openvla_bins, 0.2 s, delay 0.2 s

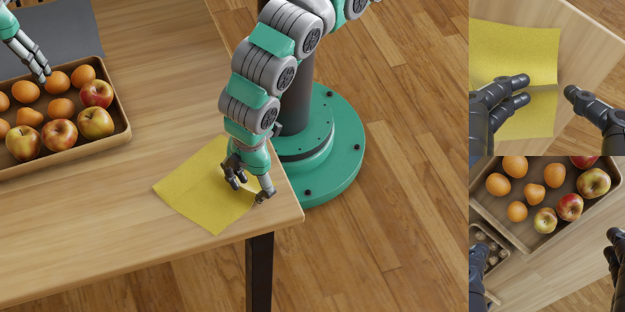R -422 -166 1450, 2 62 78, 96 21 -19, 126, tips 0 -75 146, 12 74 147, -12 74 147. L 29 63 1509, 2 62 78, 69 56 -46, 37, tips 0 28 145, 12 -27 146, -12 -26 147. Camera 1259, -2 -62 -78

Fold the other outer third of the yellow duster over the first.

128 128 128 128 128 128 255 128 128 128 128 128 128 128 128 128 128 129 128 128 128 128 75 128 128 128 128 128 128 128 128 128
